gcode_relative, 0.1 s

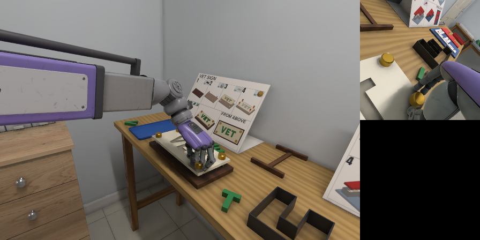R 659 33 67, -1 1 -100, 25 -97 -1, 31, tips 15 24 122, 24 70 123, 6 71 123, -9 31 78, -19 32 70. Base. Camera 306 -305 391, 59 73 -36, 78 -62 2

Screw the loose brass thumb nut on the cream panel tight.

G91 G1 X0.1 Y0.2 Z0.8 A-0.2 B0.0 C12.0 S31.5
